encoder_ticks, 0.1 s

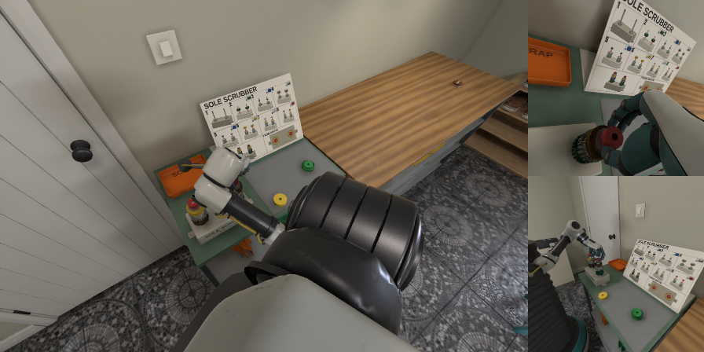R joints -6 16 126 -17 -101 57, 342 -367 182, 0 0 -100, 51 -86 0, 25, tips 15 26 124, 24 66 125, 6 67 125, -10 41 59, -21 40 54. Torso joints 455. Base. Head -57 52. Camera 30 -67 750, 33 -51 -79, -84 -54 0
1980,2229,3480,1853,894,2701,25,15,26,124,24,66,125,6,67,125,-10,41,59,-21,40,54,455,0,0,2048,1397,2642

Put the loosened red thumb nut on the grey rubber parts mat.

1977,2235,3482,1862,898,2699,10,16,37,121,23,63,124,6,61,123,-10,41,57,-21,41,52,455,0,0,2048,1399,2642
